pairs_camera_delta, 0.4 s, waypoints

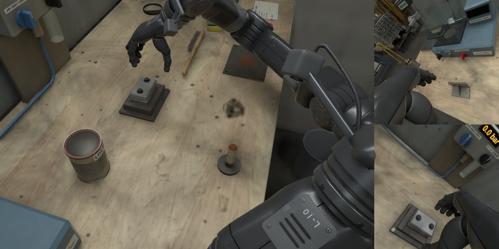R -94 -156 755, -2 65 76, -96 -22 16, 71, tips 15 4 124, 21 90 126, 4 90 126, -13 91 122, -28 92 108. L 57 147 297, -1 66 75, 89 -34 31, 96, tips 15 12 123, 21 -106 124, 4 -106 125, -13 -107 122, -28 -104 102. Camera 627, 2 -66 -75

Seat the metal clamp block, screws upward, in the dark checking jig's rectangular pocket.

R: position x=+2 y=-1 z=-2 rotation rx=+0.0 ry=+0.1 rz=-0.1 grip=+1 thumb thumb_x=+0 thumb_y=+0 thumb_z=+0 index index_x=+0 index_y=+0 index_z=+0 middle middle_x=+0 middle_y=+0 middle_z=+0 ring ring_x=+0 ring_y=+0 ring_z=+0 little little_x=+0 little_y=+0 little_z=+0 | L: position x=+0 y=+0 z=+0 rotation rx=+0.0 ry=+0.0 rz=+0.1
